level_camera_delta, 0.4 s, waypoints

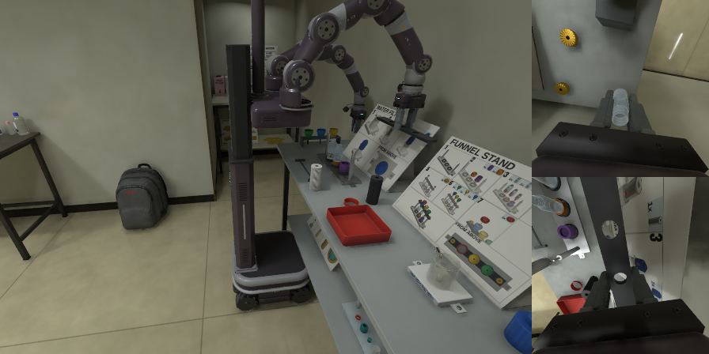R 535 283 980, 0 100 0, 99 0 16, 38. L 539 459 1502, 1 100 0, -15 0 99, 26. Base. Camera 533, 0 46 89, 100 0 0

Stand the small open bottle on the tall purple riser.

R500500500500500500491 L470420425500500501490 B500500500
